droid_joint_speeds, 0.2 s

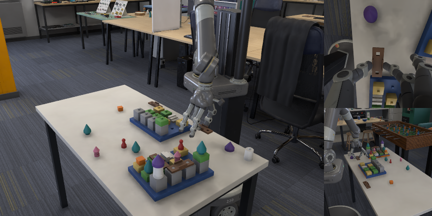R joints -45 19 18 121 -22 48 38, 278 391 77, 1 0 -100, 95 32 1, 26, tips 0 -27 176, 30 95 176, 0 22 178, -30 101 173. Torso joints 630. Base. Camera 854 1399 684, -32 -85 -42, -94 35 0

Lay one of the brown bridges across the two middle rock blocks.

[0.09, -0.28, 0.05, -0.09, 0.03, 0.42, -0.29, 0.92, 0.000, 0.000, 0.000, 0.000, 0.000, 0.000, 0.000, 0.000, 0.000, 0.000, -0.020, 0.010, 0.000, 0.000, 0.000, 0.00]
